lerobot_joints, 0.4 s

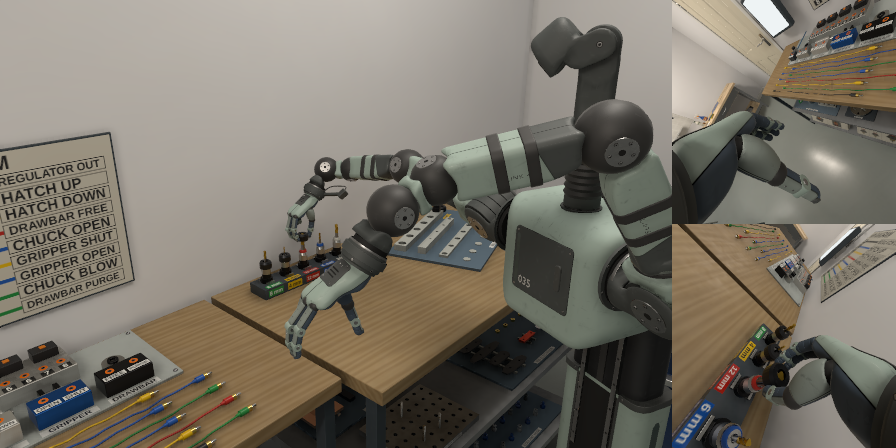R joints 146 75 -37 34 -46 -62 -48, 348 -712 990, 1 1 -100, 97 22 1, 29, tips 12 18 104, 20 59 105, 5 59 105, -9 35 49. L joints 153 1 31 91 32 -25 0, 570 72 1155, 0 0 -100, -100 0 0, 81, tips 13 10 103, 18 -89 104, 3 -89 105, -11 -90 102. Torso joints 743. Base. Camera 804 720 1579, -34 -87 -35, -93 37 -3
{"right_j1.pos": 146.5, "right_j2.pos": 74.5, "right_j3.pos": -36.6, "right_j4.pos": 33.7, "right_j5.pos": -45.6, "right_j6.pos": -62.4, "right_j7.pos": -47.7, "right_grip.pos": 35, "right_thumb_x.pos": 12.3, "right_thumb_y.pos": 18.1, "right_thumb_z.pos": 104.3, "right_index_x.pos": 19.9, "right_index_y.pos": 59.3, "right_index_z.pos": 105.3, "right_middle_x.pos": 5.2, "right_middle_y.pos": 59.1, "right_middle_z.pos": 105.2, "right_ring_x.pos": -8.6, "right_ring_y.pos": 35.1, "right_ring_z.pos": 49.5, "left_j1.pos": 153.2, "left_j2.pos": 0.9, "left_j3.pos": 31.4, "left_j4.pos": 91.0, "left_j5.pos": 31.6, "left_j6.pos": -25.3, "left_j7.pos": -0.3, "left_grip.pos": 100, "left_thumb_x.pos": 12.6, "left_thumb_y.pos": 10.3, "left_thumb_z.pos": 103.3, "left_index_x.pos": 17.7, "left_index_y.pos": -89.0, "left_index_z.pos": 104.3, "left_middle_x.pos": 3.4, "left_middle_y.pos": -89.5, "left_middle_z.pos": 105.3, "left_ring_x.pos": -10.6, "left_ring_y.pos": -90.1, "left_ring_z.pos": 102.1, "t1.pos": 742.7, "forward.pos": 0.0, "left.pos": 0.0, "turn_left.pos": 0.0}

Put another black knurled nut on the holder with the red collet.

{"right_j1.pos": 143.7, "right_j2.pos": 75.5, "right_j3.pos": -33.3, "right_j4.pos": 33.9, "right_j5.pos": -42.8, "right_j6.pos": -62.0, "right_j7.pos": -50.9, "right_grip.pos": 15, "right_thumb_x.pos": 13.3, "right_thumb_y.pos": 34.3, "right_thumb_z.pos": 100.7, "right_index_x.pos": 19.0, "right_index_y.pos": 52.3, "right_index_z.pos": 104.1, "right_middle_x.pos": 5.1, "right_middle_y.pos": 51.5, "right_middle_z.pos": 103.1, "right_ring_x.pos": -8.6, "right_ring_y.pos": 35.5, "right_ring_z.pos": 48.9, "left_j1.pos": 153.2, "left_j2.pos": 0.9, "left_j3.pos": 31.5, "left_j4.pos": 91.0, "left_j5.pos": 31.6, "left_j6.pos": -25.4, "left_j7.pos": -0.3, "left_grip.pos": 100, "left_thumb_x.pos": 12.6, "left_thumb_y.pos": 10.3, "left_thumb_z.pos": 103.3, "left_index_x.pos": 17.8, "left_index_y.pos": -89.0, "left_index_z.pos": 104.3, "left_middle_x.pos": 3.4, "left_middle_y.pos": -89.5, "left_middle_z.pos": 105.3, "left_ring_x.pos": -10.6, "left_ring_y.pos": -90.1, "left_ring_z.pos": 102.1, "t1.pos": 742.7, "forward.pos": -0.1, "left.pos": 0.1, "turn_left.pos": 0.0}
